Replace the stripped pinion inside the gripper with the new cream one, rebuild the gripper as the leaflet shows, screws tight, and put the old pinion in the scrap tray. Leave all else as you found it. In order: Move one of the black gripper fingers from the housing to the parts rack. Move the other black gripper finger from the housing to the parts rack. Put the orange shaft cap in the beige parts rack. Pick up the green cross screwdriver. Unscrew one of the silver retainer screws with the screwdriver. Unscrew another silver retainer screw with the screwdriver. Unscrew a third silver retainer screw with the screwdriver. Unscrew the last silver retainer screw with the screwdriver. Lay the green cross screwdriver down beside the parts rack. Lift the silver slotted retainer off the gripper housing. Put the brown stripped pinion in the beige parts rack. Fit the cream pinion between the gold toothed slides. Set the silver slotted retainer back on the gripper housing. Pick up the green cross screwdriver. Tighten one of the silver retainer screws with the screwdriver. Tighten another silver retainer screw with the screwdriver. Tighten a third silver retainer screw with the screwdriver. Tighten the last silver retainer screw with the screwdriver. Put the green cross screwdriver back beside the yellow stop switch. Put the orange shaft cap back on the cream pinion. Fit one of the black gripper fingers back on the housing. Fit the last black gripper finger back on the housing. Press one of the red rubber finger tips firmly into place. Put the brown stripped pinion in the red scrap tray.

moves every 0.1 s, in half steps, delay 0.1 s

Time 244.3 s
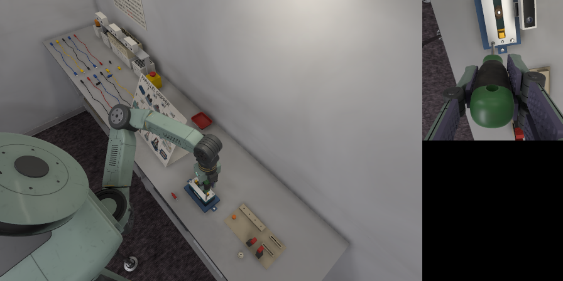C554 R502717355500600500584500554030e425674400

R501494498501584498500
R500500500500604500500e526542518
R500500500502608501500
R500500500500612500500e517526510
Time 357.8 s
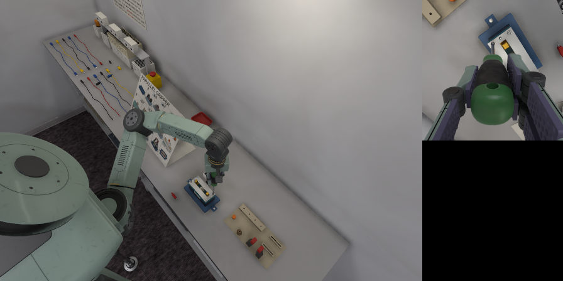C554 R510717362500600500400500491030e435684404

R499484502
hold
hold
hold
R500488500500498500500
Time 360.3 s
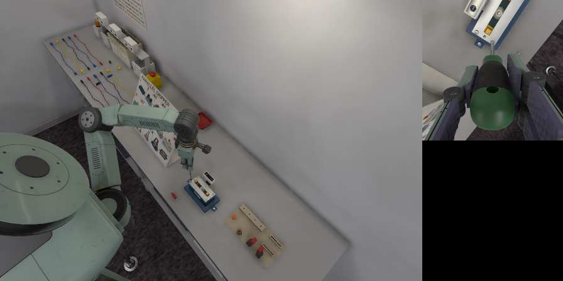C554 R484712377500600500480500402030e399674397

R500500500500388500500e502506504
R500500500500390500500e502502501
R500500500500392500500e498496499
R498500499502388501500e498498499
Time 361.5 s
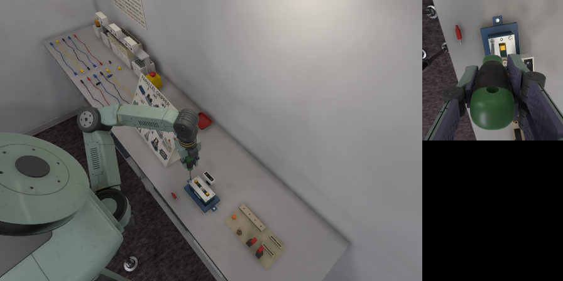C554 R484712377500600500581500559030e398672396

R500500500500476500500e500496497
R500500500500496500500
hold
hold
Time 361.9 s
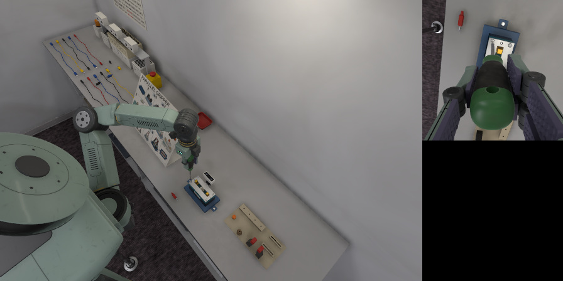C554 R484712377500600500559500580030e397670394

R501510498
R501520498
R501522498
R501518498
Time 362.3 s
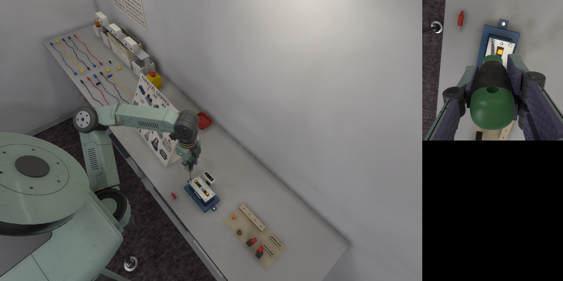C554 R484714377500600500559500580030e397670394

R500516500
R500512500
R500508500
hold
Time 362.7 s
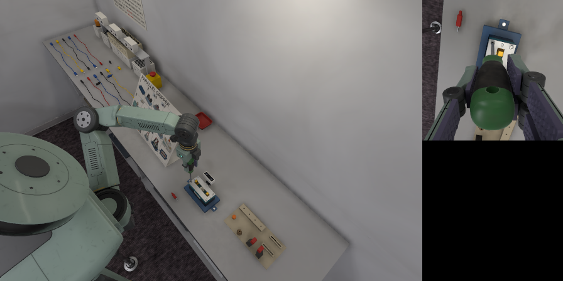C554 R484717377500600500560500580030e397671395

hold
R499506502500514500500
R499508502500536500500
R500506503500566500500e512546531
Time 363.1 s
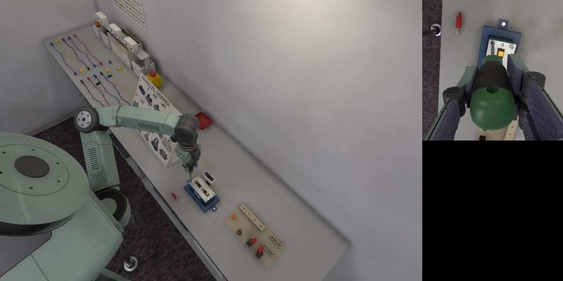C554 R484717376500600500565500576030e397671395

R500506503500592500500
R500506503500610500500
R500506503501612498500e518550527
R499506502501610498500e508528513
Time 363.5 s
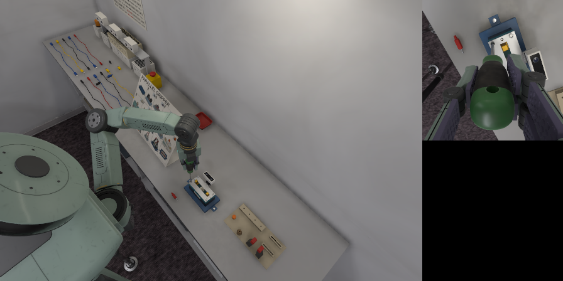C554 R484717377499600500598501520030e401681401

R502506501501612498500e501512506
R502506501501612498500e496500499
R502506501500610500500e499508504
R502506501500612497500e499512504
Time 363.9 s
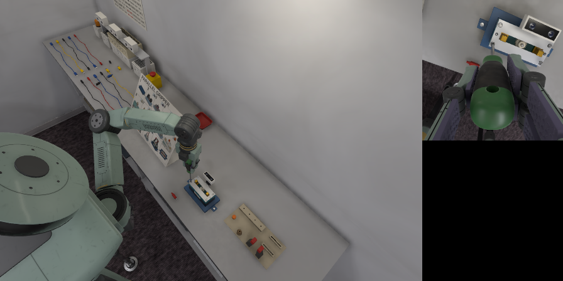C554 R484717377499600500583501445030e403684403

R502506501498612499500e494504501
R500506500498612499500e492498497
R500506500501610498500e496502499
R500506500500612500500e499504502
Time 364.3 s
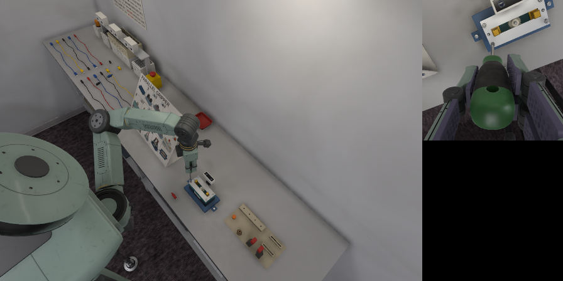C554 R484718377500600500520500402030e403684403

R502506501500612500500e496500499
R502506501498610499500e494498498
R502506501498612499500e499510504
R500506500500612500500e499510504
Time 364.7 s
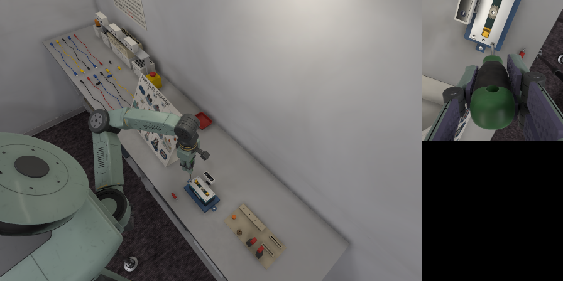C554 R484718377500600500444500417030e403684403

R500506500500612500500e497504500
R500506500498612499500e497504500
R502506501498610499500e497502500
R502506501500614500500e496498499
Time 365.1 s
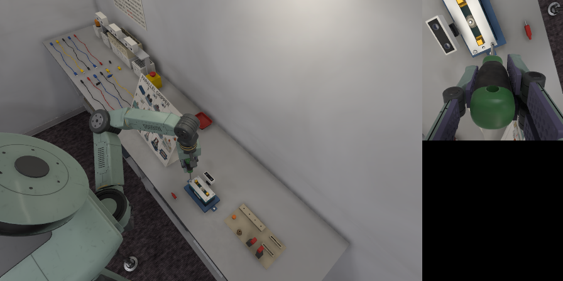C554 R484718377500600500402500482030e403685403

R502506501501612498500e494498498
R500506500500612497500e493504500
R502506501498612499500e496506502
R502506501500610500500e500508503
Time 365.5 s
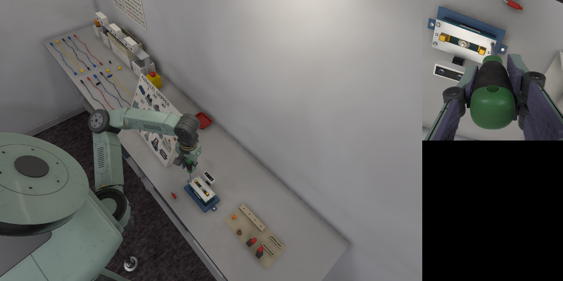C554 R484718377500600500418500557030e403684403

R502506501501612498500e500508503
R500506500500610497500e498510503
R500504500498606499500e507522510
R500498500500568500500
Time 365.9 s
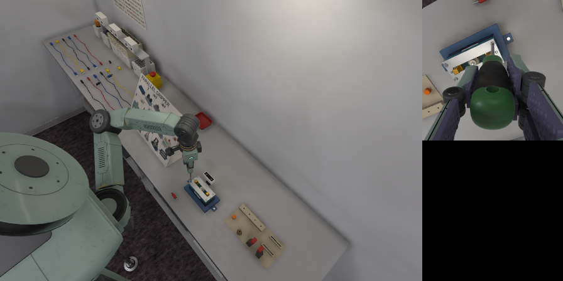C554 R484718377500600500483500598030e403685404

R500492497500522500500
R498490499500462500500
R498494499501416498500
R500498500501394498500
